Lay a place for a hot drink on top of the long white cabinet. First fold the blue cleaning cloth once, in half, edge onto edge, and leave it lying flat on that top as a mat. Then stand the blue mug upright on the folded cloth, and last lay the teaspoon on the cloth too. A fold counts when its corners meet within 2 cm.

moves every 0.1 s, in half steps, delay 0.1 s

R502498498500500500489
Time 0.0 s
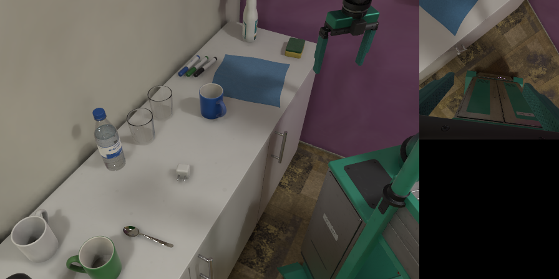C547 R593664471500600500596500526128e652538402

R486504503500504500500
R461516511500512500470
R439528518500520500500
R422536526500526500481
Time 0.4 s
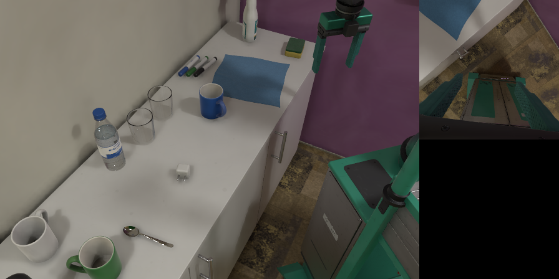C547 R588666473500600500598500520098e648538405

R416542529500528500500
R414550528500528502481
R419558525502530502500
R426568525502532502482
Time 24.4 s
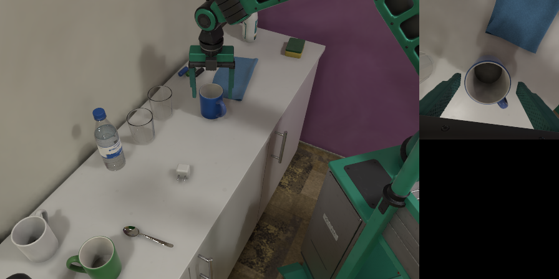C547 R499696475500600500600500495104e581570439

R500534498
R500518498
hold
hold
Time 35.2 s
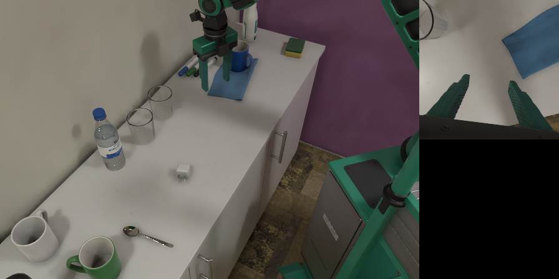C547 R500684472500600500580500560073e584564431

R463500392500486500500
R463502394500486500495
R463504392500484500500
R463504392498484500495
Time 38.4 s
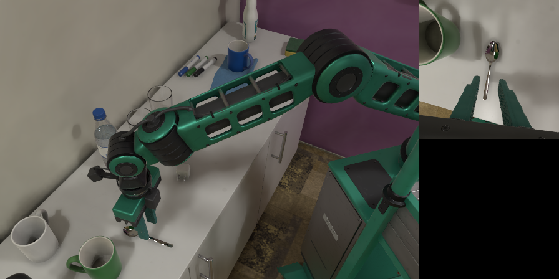C547 R459702359500600500533500595035e553598379

R500544498
R500534498
R500520498
R500510498
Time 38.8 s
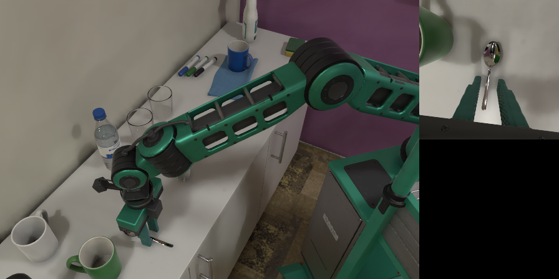C547 R459710359500600500533500594031e552601379

hold
hold
R500500498500502500469
hold
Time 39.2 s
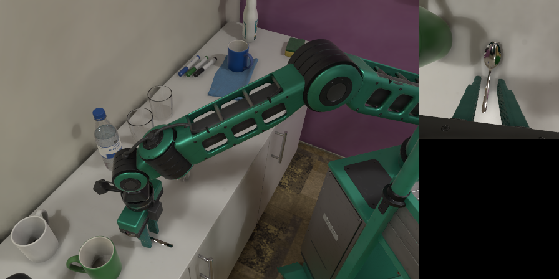C547 R459712359500600500533500594031e551602379

hold
hold
hold
hold
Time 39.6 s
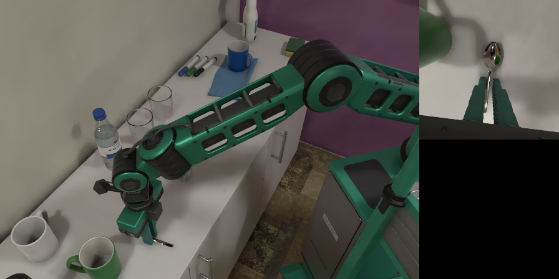C547 R459712359500600500534500594006e551602379

hold
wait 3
R502472502
R504442507
R510416524500508500500
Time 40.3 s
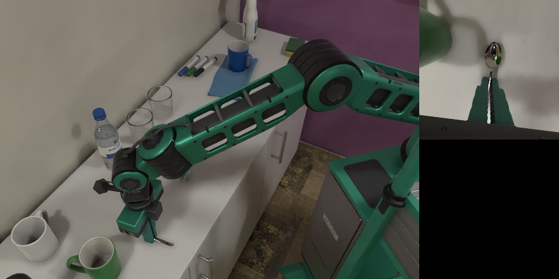C547 R459708359500600500534500594005e553598380

R518414543502516500500
R528434569500518500500
R538464594500520498500
R540486610500520498500
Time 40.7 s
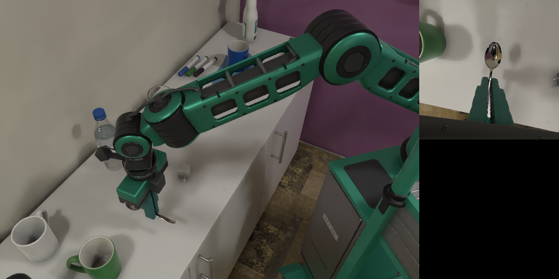C547 R463693368499600500543500590005e558588385

R541496608502518498500e522462569
R541500608502518500500e523468565
R543498607500518500500e522472569
R541498610500520500500
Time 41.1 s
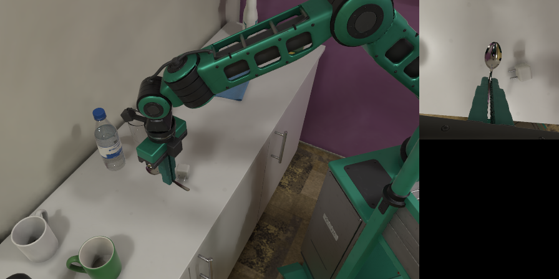C547 R473692396500600500557500582005e567575401

R541498608500518500500
R541498608502518498500
R541498610502518498500
R541498608500518500500
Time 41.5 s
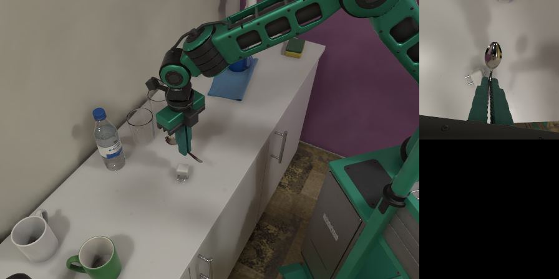C547 R482692420500600500568500573005e572570413

R542498611500520500500
R541498606500518500500
R543498607502518500500
R541498608502518500500
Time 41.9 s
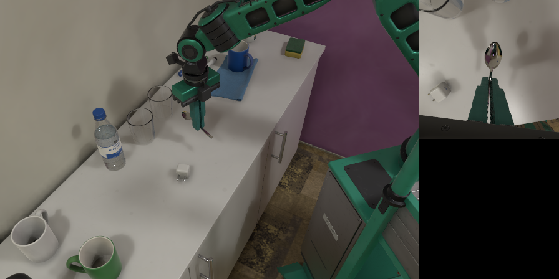C547 R490692442500600500577500564005e577567421

R542498611500518500500
R542498611500520500500
R541500610500520500500
R541504606502518500500
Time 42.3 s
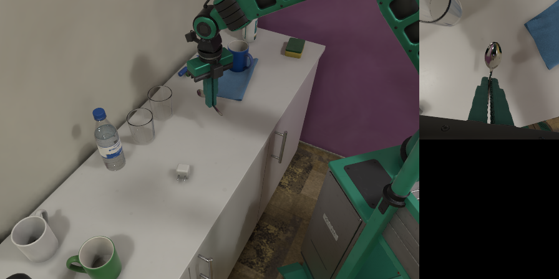C547 R499692467500600500585500552005e582566432

R543510607502518500500
R541518608500518500500
R541526608500518500500
R537530598500518500500
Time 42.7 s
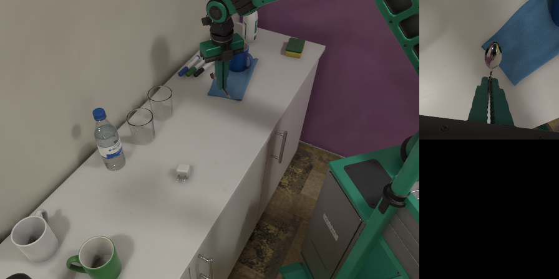C547 R509695494500600500592500538005e584570446

R532532585502516502500
R525526566502512502500
R518516543502508500500
R511506522
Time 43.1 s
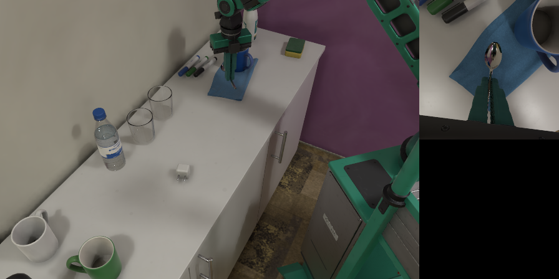C547 R515701509500600500596500529005e585574453

R503502505500502500500
hold
R502498498
hold
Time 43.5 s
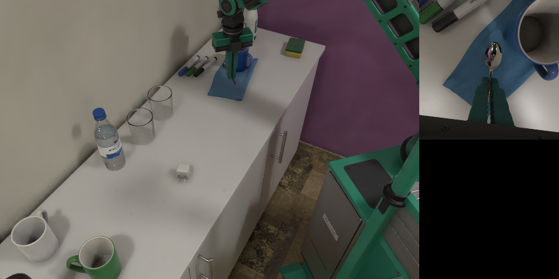C547 R516702513500600500596500527005e585575455

hold
hold
R501496496
hold
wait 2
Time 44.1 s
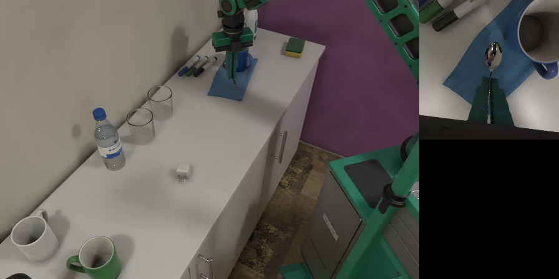C547 R516702512500600500596500527005e585575455

R500514498e480530519
R500530498
R500534498
R502524498
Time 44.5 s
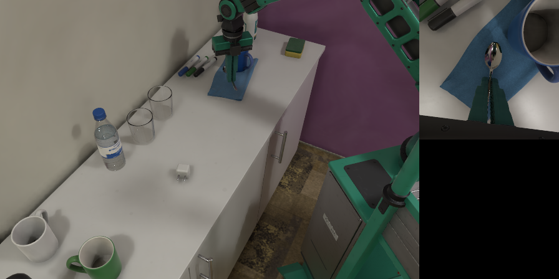C547 R516707512500600500596500527005e583577455

R502520498
R500514498500500500517
hold
hold
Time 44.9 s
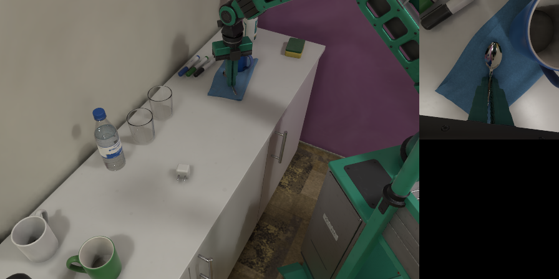C547 R516711512500600500596500527005e582579456

hold
R502498498
hold
hold
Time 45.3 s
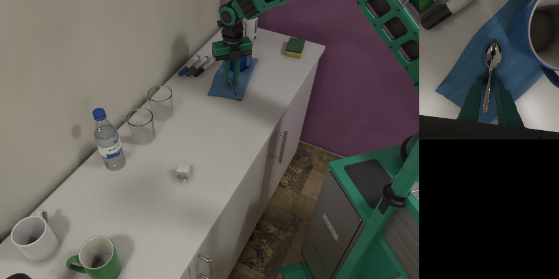C547 R516711512500600500596500527022e582579456

R500472498
R500444498500500500512
R500418498
R503408497500500500528
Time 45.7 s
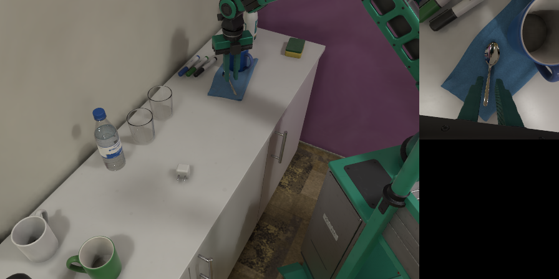C547 R516701512500600500596500527022e585575454

R514400489
R526408478500500500530
R538418467
R546432459500500498506
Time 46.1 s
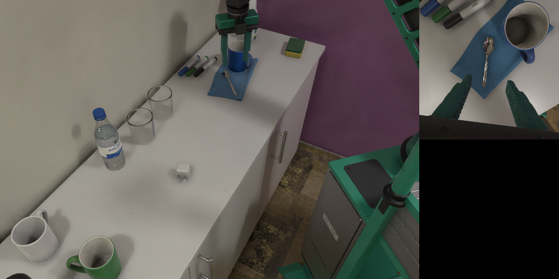C547 R520683509499600500596501527064e591567449

R541454464
R531466472
R517484486
R505494493
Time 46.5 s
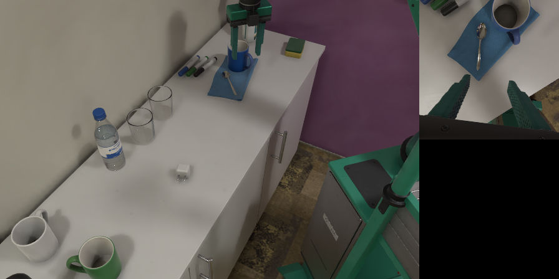C547 R528674503500600500596500527070e600557442

hold
hold
hold
hold
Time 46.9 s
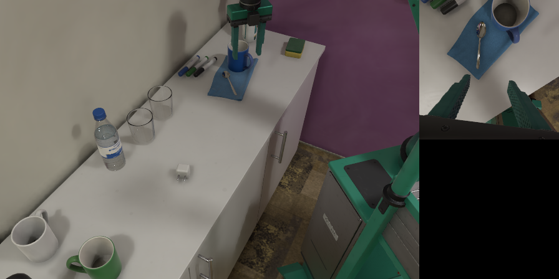C547 R528674503500600500596500527070e601557441

hold
hold
hold
hold
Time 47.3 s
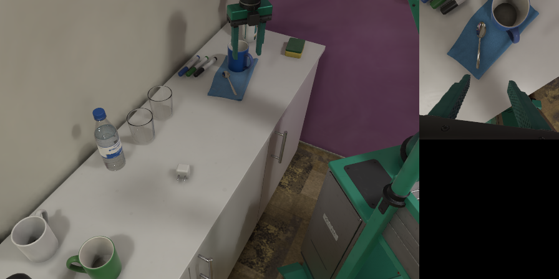C547 R528674503500600500596500527070e601557441

hold
hold
hold
hold
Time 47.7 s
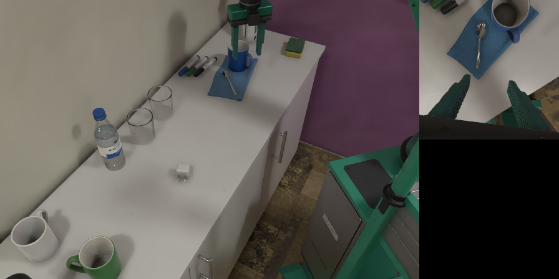C547 R528674503500600500596500527070e601557441

done
